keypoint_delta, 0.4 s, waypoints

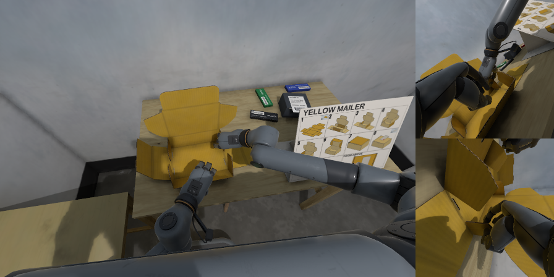R 69 611 426, -10 75 65, -99 -1 -14, 0, tips 16 43 105, 25 58 109, 6 45 63, -14 43 57. L 3 562 241, 18 81 56, -37 59 -72, 12, tips 17 -32 123, 25 -60 124, 6 -61 125, -14 -60 121. Base. Head -6 54. Camera 663, 0 81 58, 100 0 0

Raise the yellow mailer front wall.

R499500500502504496502504496t504517489i499483488m500500501r500500500 L518554457503468546485476526t501493498i499503499m500502499r500500500 B500500500
